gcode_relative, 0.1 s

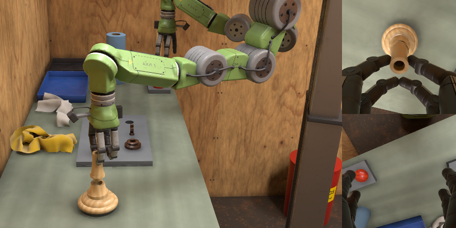R 504 -225 217, 0 0 -100, 0 100 0, 126, tips 18 -74 147, 18 74 147, -18 74 147, -18 -74 147. L 461 580 153, 0 0 -100, 61 -80 0, 21, tips 19 19 146, 18 -19 147, -18 -6 143, -18 7 143. Base. Camera 47 1624 735, 21 -90 -38, -97 -24 4

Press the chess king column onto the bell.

T2 G91 G1 X0.2 Y0.2 Z-0.3 A0.0 B0.0 C0.0 S6.8
